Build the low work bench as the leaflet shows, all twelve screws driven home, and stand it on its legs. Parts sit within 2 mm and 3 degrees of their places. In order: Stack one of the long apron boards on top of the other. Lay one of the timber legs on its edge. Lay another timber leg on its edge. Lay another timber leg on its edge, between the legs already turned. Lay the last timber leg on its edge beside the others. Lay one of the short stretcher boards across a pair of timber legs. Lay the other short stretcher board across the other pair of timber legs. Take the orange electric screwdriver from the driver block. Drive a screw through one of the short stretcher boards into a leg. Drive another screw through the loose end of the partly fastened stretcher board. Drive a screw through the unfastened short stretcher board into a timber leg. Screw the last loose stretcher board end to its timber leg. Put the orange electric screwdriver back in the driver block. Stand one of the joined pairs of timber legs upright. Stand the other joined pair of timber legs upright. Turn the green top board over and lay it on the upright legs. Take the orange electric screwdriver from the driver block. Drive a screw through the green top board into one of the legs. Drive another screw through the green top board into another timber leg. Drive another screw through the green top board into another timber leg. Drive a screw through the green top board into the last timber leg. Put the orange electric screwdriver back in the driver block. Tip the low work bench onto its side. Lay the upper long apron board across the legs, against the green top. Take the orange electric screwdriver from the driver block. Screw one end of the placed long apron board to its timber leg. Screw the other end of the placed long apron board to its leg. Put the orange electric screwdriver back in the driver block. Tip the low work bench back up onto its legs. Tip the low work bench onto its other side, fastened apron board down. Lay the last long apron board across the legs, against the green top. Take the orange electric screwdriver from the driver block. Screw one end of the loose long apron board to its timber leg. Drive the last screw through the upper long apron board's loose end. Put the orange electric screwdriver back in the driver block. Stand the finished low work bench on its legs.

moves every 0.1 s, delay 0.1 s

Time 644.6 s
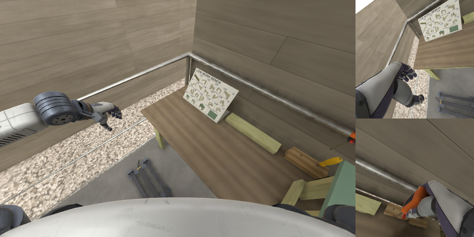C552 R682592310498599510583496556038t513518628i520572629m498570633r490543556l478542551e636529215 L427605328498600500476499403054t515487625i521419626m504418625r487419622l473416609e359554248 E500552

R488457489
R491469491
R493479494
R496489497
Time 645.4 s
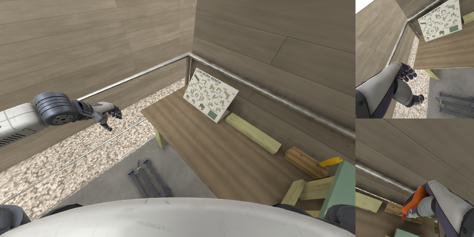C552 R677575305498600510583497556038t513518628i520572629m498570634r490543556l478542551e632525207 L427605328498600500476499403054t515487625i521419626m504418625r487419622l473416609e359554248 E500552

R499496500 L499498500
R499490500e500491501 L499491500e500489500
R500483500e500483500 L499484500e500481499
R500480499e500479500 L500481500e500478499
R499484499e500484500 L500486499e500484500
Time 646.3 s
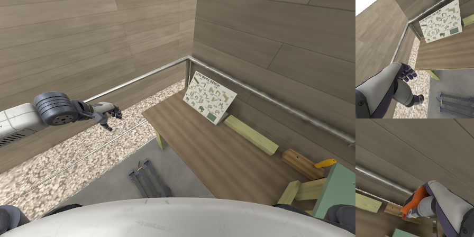C552 R677575306498600510583497556038t513518628i520572629m498570634r490543556l478542551e632525207 L427605328498600500476499403054t515487625i521419626m504418625r487419622l473416609e359554248 E500552

hold
L499499499
B496498496
B488491486
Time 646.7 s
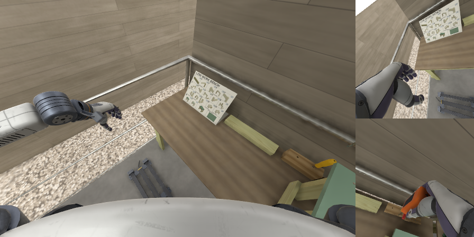C552 R677575305498600510583497556038t513518628i520572629m498570634r490543556l478542551e632525207 L427605328498600500476499403054t515487625i521419626m504418625r487419622l473416609e359554248 E500552

B478480472
B468471460
B461464451
B459458446
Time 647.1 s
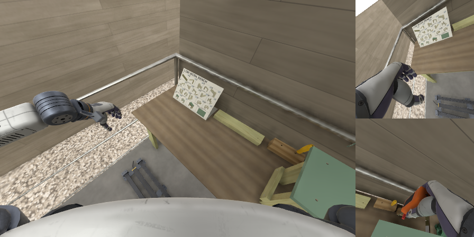C552 R678574305498600509583496556038t513518628i520572629m498570634r490543556l478542551e632525210 L428606327499600499476499403054t515487625i521419626m504418625r487419622l473416609e358553246 E500552

B460456444
B463457447
B470462454
B478470465
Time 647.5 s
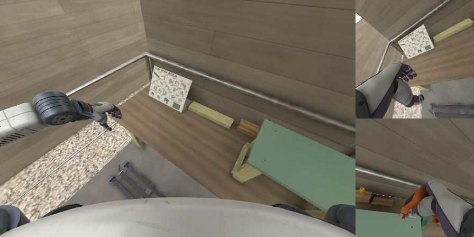C552 R677575306497599510583497556038t513518628i520572629m498570634r490543556l478542551e629525211 L427605328498600500476499403054t515487625i521419626m504418625r487419622l473416609e355554247 E500552

B488481478
hold
hold
hold
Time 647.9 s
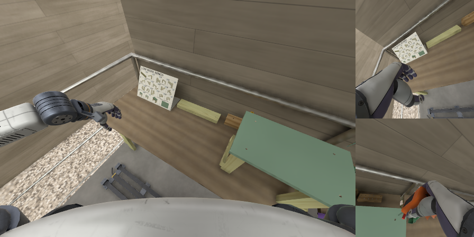C552 R677576306497599510583497556038t513518628i520572629m498570634r490543556l478542551e630525207 L427604328498600500476499403054t515487625i521419626m504418625r487419622l473416609e357554249 E500552

hold
hold
hold
hold
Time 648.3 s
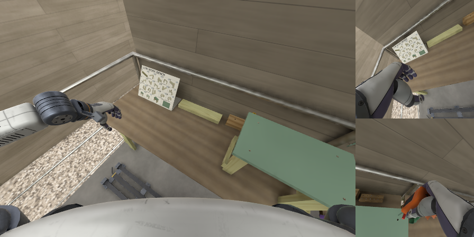C552 R677574305498600510583496556038t513518628i520572629m498570634r490543556l478542551e633525207 L427605328499600500476499403054t515487625i521419626m504418625r487419622l473416609e359554248 E500552

hold
hold
hold
hold
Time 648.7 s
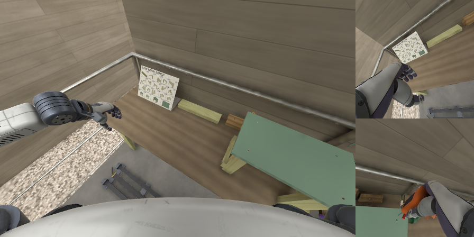C552 R677575305497600510583497556038t513518628i520572629m498570634r490543556l478542551e632525207 L427605328498600500476499403054t515487625i521419626m504418625r487419622l473416609e358554248 E500552

R502502505
R503506514 L501500500
R504510527500499500500 L499501501
R504513536
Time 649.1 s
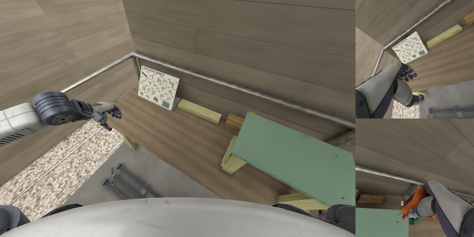C552 R678576309498599510583497556038t513518628i520572629m498570634r490543556l478542551e633526210 L427605328498600500476500403054t515487625i521419626m504418625r487419622l473416609e358554248 E500552

R504517543500499500500 L497501502
R503522544500499500500
R502530538500498500500
R502538530
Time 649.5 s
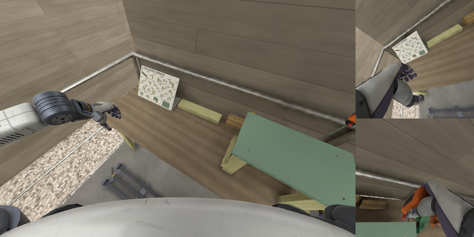C552 R680584326497600509582497558038t513518628i520572629m498570634r490543556l478542551e639535223 L427605328498600500476499403054t515487625i521419626m504418625r487419622l473416609e359554247 E500552

R503545523500498499500
R503548520
R502550518501499499500
R501550518501499500500
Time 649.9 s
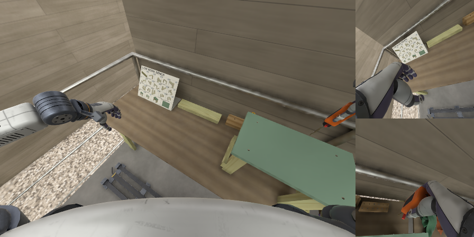C552 R681603336497600509580497560038t513518628i520572629m498570634r490543556l478542551e640544235 L427605328498600500476499403054t515487625i521419626m504418625r487419622l473416609e359554248 E500552

R502550517500498500500
R502550517
R503551517500498499500
R503549517
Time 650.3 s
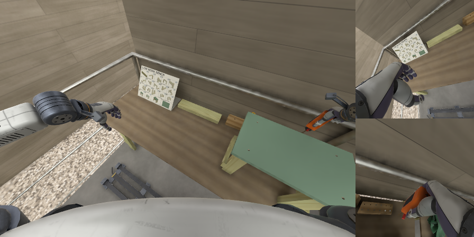C552 R681622342496600509579497561038t513518628i520572629m498570634r490543556l478542551e639555245 L427605328498600500476499403054t515487625i521419626m504418625r487419622l473416609e359554248 E500552

R503548517501499499500
R501547515501499499500
R499540512
R498531509
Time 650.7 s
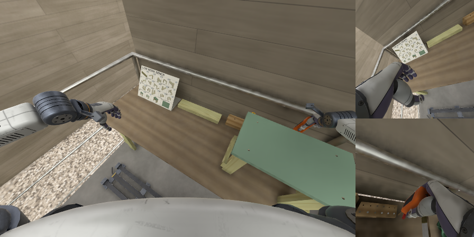C552 R682644349497599509578497563038t513518628i520572629m498570634r490543556l478542551e635568255 L426605328498600500476499403054t515487625i521419626m504418625r487419622l473416609e359554248 E500552

R499519505500500500500e493511515
R500510502
hold
hold
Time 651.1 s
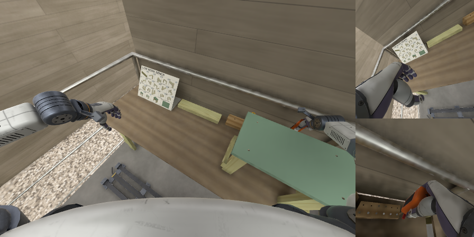C552 R682652352496599509577497563038t513518628i520572629m498570634r490543556l478542551e632574261 L426605328498600500476499403054t515487625i521419626m504418625r487419622l473416609e359554248 E500552

R500499499
hold
hold
hold
R498496499502500498500
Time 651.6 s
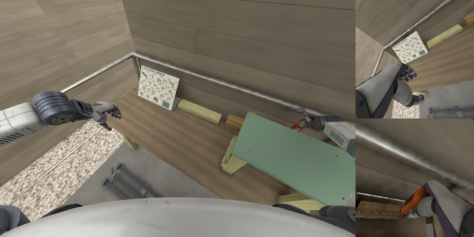C552 R682653351497600509577497563038t513518628i520572629m498570634r490543556l478542551e632574262 L427605328498600500476499403054t515487625i521419626m504418625r487419622l473416609e359554248 E500552

R497495498504500497500
R498497498
hold
R500500500501500500500
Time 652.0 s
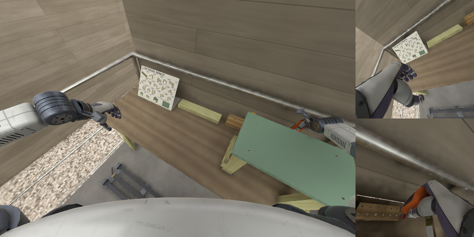C552 R682652351499599513577492563038t513518628i520572629m498570634r490543556l478542551e633573259 L427605328498600500476499403054t515487625i521419626m504418625r487419622l473416609e359554248 E500552

hold
hold
hold
hold
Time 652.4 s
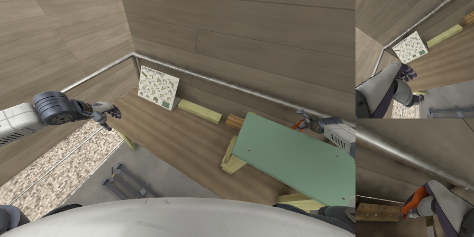C552 R682652351499599514577492563038t513518628i520572629m498570634r490543556l478542551e633573259 L426605328498600500476499403054t515487625i521419626m504418625r487419622l473416609e359554247 E500552

hold
hold
R499503501
R499506501
R499508500
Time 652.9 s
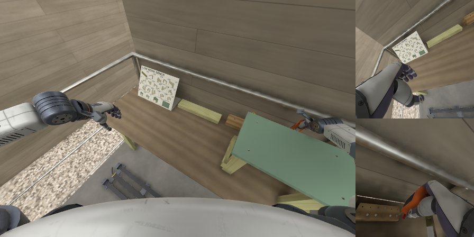C552 R682652351499599514577492563038t513518628i520572629m498570634r490543556l478542551e633574259 L427605328498600500476499403054t515487625i521419626m504418625r487419622l473416609e359554248 E500552

R500508500
R500508500
R499507500
R499505499
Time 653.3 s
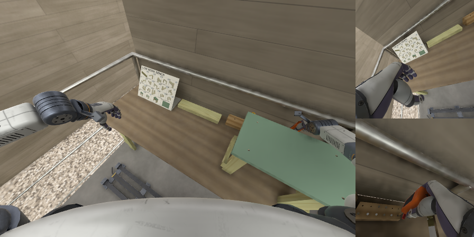C552 R682656352499599514577492563038t513518628i520572629m498570634r490543556l478542551e631576261 L426605328498600500476499403054t515487625i521419626m504418625r487419622l473416609e359554248 E500552

R499505500
hold
hold
hold
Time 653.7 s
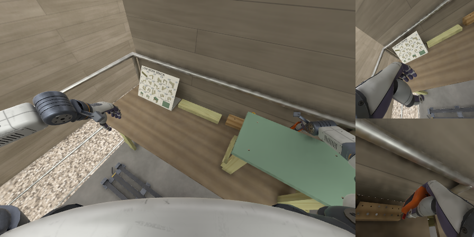C552 R682657352500599514577491563038t513518628i520572629m498570634r490543556l478542551e631577262 L427605328499600500476500403054t515487625i521419626m504418625r487419622l473416609e359554248 E500552

hold
hold
hold
hold
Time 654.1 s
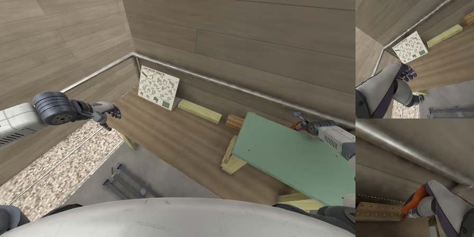C552 R682657352499599514577492563038t513518628i520572629m498570634r490543556l478542551e631577262 L427605328499600500476499403054t515487625i521419626m504418625r487419622l473416609e359554248 E500552

hold
hold
R500502500
R500500499
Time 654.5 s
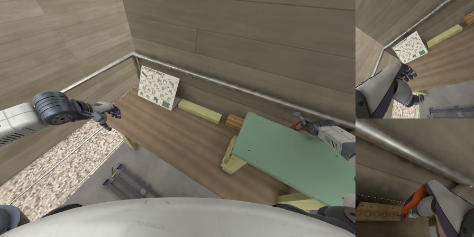C552 R682657352499599514577492563038t513518628i520572629m498570634r490543556l478542551e631577262 L427605328499600500476499403054t515487625i521419626m504418625r487419622l473416609e359554248 E500552

R500498499
R500496500
R500494501
R500492501
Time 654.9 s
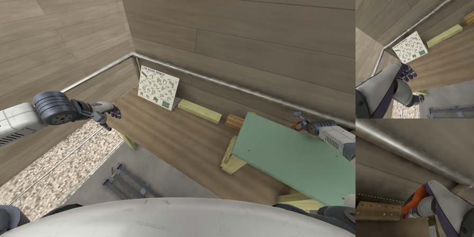C552 R681657351499599513577492563038t513518628i520572629m498570634r490543556l478542551e631576261 L426605328498600500476499403054t515487625i521419626m504418625r487419622l473416609e358554248 E500552

R499490500
R499489499
R500486499
R500484499
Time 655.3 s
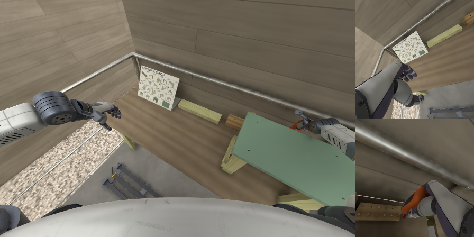C552 R681654352499599514577492563038t513518628i520572629m498570634r490543556l478542551e632575260 L427605328498600500476499403054t515487625i521419626m504418625r487419622l473416609e359554248 E500552

R499483500
R500483499
R500478499
R500471498
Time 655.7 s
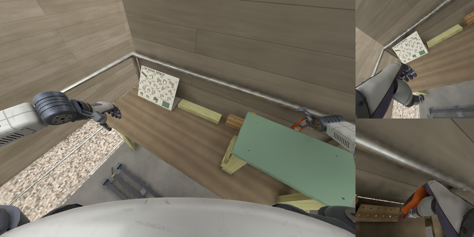C552 R681648351499599514577492563038t513518628i520572629m498570634r490543556l478542551e634571257 L426605328498600500476499403054t515487625i521419626m504418625r487419622l473416609e359554248 E500552

R500468498
R499470499
R499481500
hold
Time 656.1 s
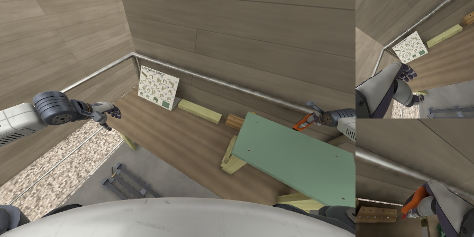C552 R681638351500599514577492563038t513518628i520572629m498570634r490543556l478542551e636566254 L426605328498600500476499403054t515487625i521419626m504418625r487419622l473416609e359554248 E500552

R500499500
hold
hold
hold
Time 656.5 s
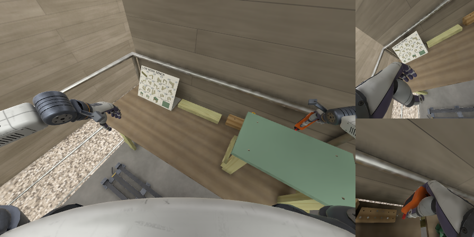C552 R681635351499599513577492563038t513518628i520572629m498570634r490543556l478542551e636565253 L426605328498600500476499403054t515487625i521419626m504418625r487419622l473416609e359554247 E500552

hold
hold
R500492498500501500500
R500483496500502500500
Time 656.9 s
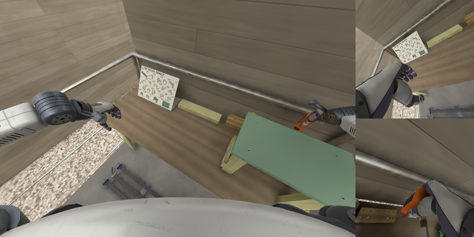C552 R681635351499599514577492563038t513518628i520572629m498570634r490543556l478542551e637565253 L427605328498600500476499403054t515487625i521419626m504418625r487419622l473416609e359554248 E500552

R500469491500505500500
R498459486500508500500
R497451482500510500500
R496447480500511500500
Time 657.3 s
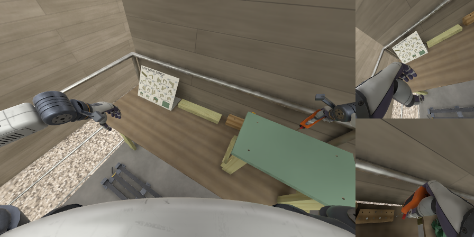C552 R681625348500599514581492558038t513518628i520572629m498570634r490543556l478542551e638559248 L426605328498600500476499403054t515487625i521419626m504418625r487419622l473416609e358554247 E500552

R497446481500512500500
R497447482500512501500
R496447482500511501500
R497445481500511501500
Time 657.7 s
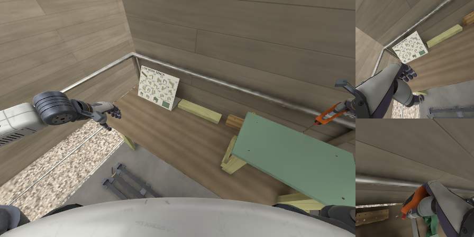C552 R681604340503599514590492544038t513518628i520572629m498570634r490543556l478542551e640549240 L427605328498600500476499403054t515487625i521419626m504418625r487419622l473416609e359554248 E500552

R498445481500512500500
R499448480499512500500
R499454474499511501500
R498462467499511501500e499489480
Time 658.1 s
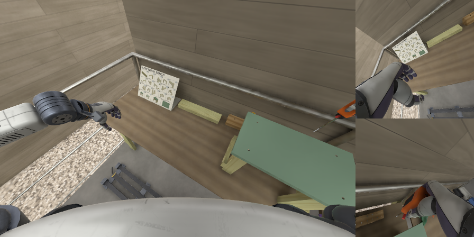C552 R680585334505599514595491530038t513518628i520572629m498570634r490543556l478542551e640544235 L427605328498600500476499403054t515487625i521419626m504418625r487419622l473416609e359554248 E500552

R496473457500512500500
R495483451500512500500
R496490449500511500500
R496494452499510501500
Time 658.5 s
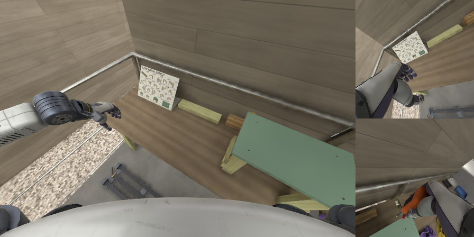C552 R679571317507599513599491512038t513518628i520572629m498570634r490543556l478542551e639537224 L426605328498600500476499403054t515487625i521419626m504418625r487419622l473416609e359554247 E500552

R497500462499508501500
R497504475499506501500
R499507488
R500506497
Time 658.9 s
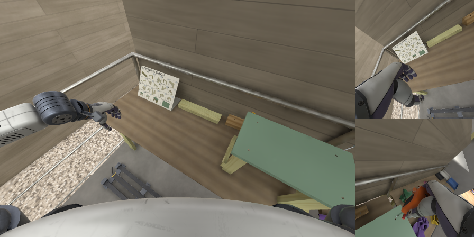C552 R678571301508599512600492501038t513518628i520572629m498570634r490543556l478542551e635530212 L427605328498600500476499403054t515487625i521419626m504418625r487419622l473416609e359554248 E500552

hold
R499500500
hold
hold
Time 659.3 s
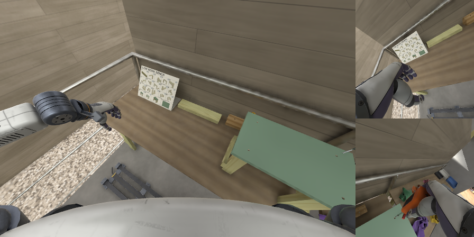C552 R678573300508599511600492500038t513518628i520572629m498570634r490543556l478542551e634529211 L426605328498600500476499403054t515487625i521419626m504418625r487419622l473416609e358554248 E500552

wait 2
R500499500
hold
R500501500
R500505500
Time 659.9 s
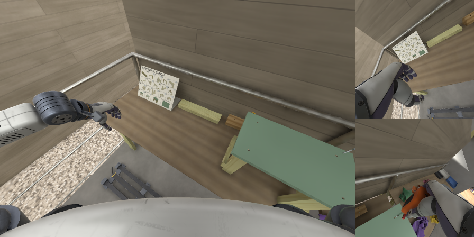C552 R678573300507599511600492500038t513518628i520572629m498570634r490543556l478542551e634529211 L426605328498600500476499403054t515487625i521419626m504418625r487419622l473416609e359554248 E500552

R500510499
R500512499
R500510499
R499509499
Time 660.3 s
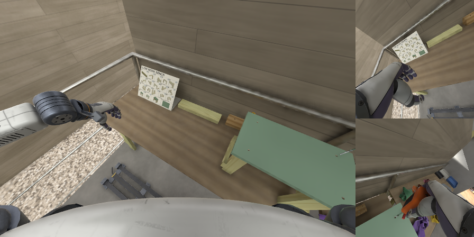C552 R678576300507599511600492500038t513518628i520572629m498570634r490543556l478542551e635529211 L427605328498600500476499403054t515487625i521419626m504418625r487419622l473416609e359554248 E500552

R499507499
R499506499
R499504499
hold
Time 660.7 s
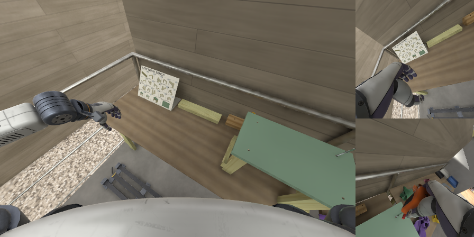C552 R678580300508599511600492500038t513518628i520572629m498570634r490543556l478542551e635529211 L427605328498600500476499403054t515487625i521419626m504418625r487419622l473416609e359554248 E500552

hold
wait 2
R500501500
R500503500
R500504500
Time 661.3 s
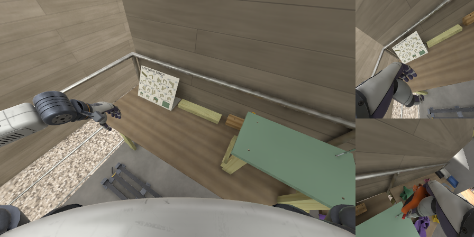C552 R678581300508599511600492500038t513518628i520572629m498570634r490543556l478542551e635529211 L427605328498600500476499403054t515487625i521419626m504418625r487419622l473416609e359554248 E500552

R499504500
R499504500
R499503499
R500502499
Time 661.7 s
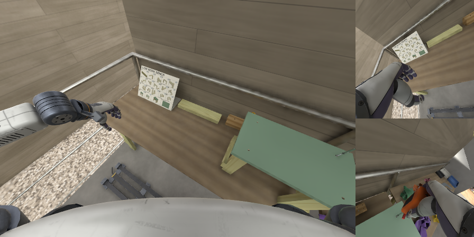C552 R678583300507599511600492500038t513518628i520572629m498570634r490543556l478542551e635530211 L426605328498600500476499403054t515487625i521419626m504418625r487419622l473416609e359554248 E500552

R500502500
R499502500
R499503500
hold
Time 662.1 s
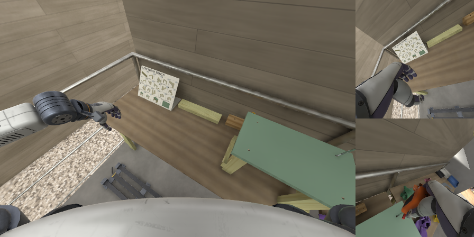C552 R678584300508599511600492500038t513518628i520572629m498570634r490543556l478542551e635530211 L427605328498600500476499403054t515487625i521419626m504418625r487419622l473416609e359554248 E500552

hold
hold
R500503500
R500505500
R500506501500500500500
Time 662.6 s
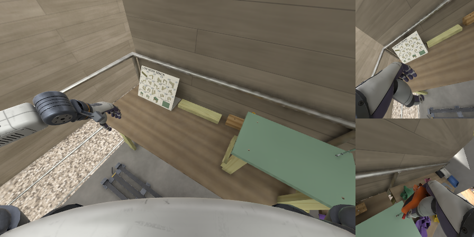C552 R678584300508599511600492500038t513518628i520572629m498570634r490543556l478542551e635530211 L427605328498600500476499403054t515487625i521419626m504418625r487419622l473416609e359554248 E500552

hold
R501507500
R501508500
R501508500
